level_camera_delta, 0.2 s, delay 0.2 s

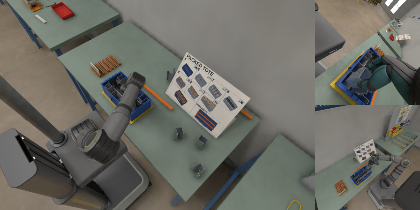R -148 830 555, 9 99 -10, -67 13 73, 29, tips 14 18 105, 18 60 105, 4 60 105. Base. Camera 1031, 0 85 52, 100 0 0

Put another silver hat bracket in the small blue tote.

R496504505500500500486t501519495i499487497m500493498 B500500500
